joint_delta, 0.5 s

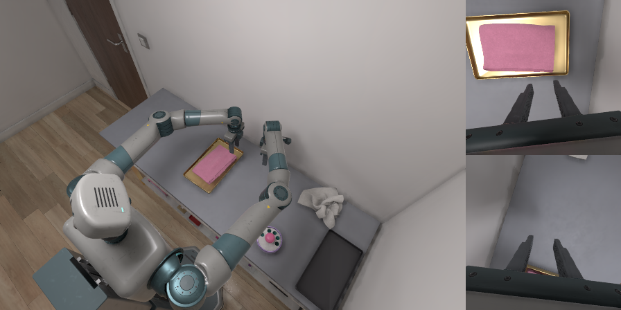R joints 79 9 -76 51 -107 92 116, 775 -83 163, 0 1 -100, -97 -25 -1, 46. L joints 79 18 -81 68 -102 91 147, 730 100 164, 0 1 -100, 99 13 0, 46. Torso joints 784. Base. Camera 102 -404 1283, 43 36 -83, 62 -79 -1

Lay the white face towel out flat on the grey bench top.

R499506501503501498496500 L501492499494499502503500 B502458473
